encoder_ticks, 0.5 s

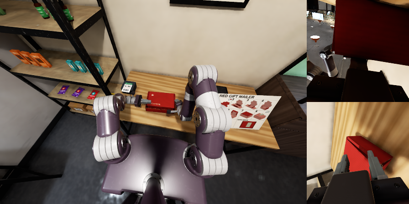R joints -10 45 19 132 3 -66 70, 456 -130 132, 76 9 -64, -55 -43 -72, 46. L joints 18 73 60 15 -105 -100 -148, 462 97 100, 1 -100 1, 100 1 0, 0. Torso joints 770. Base. Camera 8 9 832, 53 7 -85, 12 -99 0
1937,2562,2261,3552,2079,1292,2843,46,2253,2874,2725,2222,855,914,358,0,770,0,0,2048

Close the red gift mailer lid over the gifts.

1938,2555,2256,3556,2078,1302,2842,46,2251,2871,2696,2264,856,916,326,5,765,0,0,2048
